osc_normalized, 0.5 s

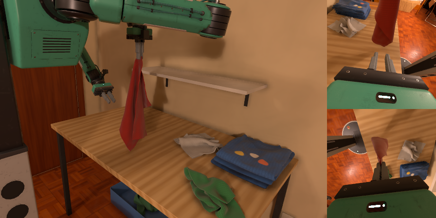R 432 -71 493, 0 0 -100, 100 0 0, 3. L 426 164 232, 0 -85 -53, -100 -1 1, 22. Base. Camera -223 -848 584, 69 65 -32, 69 -72 4

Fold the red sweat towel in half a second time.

[0.000, 0.000, 0.000, 0.000, 0.000, 0.000, 1.00, 0.000, 0.000, 0.000, 0.000, 0.000, 0.000, 0.61, 0.000, 0.000, 0.000]
